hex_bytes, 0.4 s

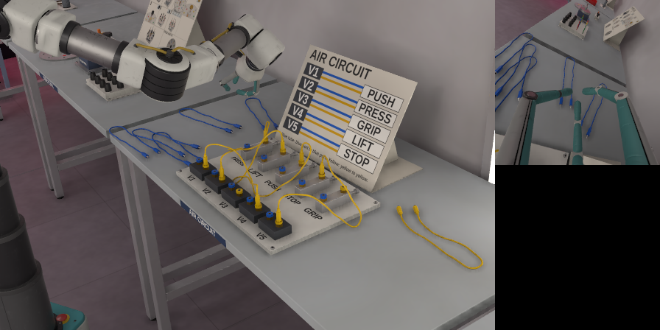R -93 745 1858, -35 62 70, 90 0 44, 24, tips 0 -18 200, 16 9 200, -15 9 200. Base. Camera 902, -3 48 88, 100 7 0

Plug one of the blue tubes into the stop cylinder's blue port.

86E87B9439374F46B4DDD800800800800800800800800800800800800
